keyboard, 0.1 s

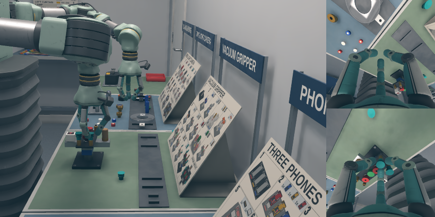R -207 392 1045, 0 100 0, -95 0 -31, 25, tips 0 -21 147, 18 10 147, -17 11 147. L -121 373 1407, 0 100 0, 95 0 -30, 17, tips 0 17 147, 14 -8 147, -15 -8 146. Base. Camera 523, 1 28 96, 100 -4 0

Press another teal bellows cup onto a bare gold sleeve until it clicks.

R> d8 r8 s17 e3 L> x1
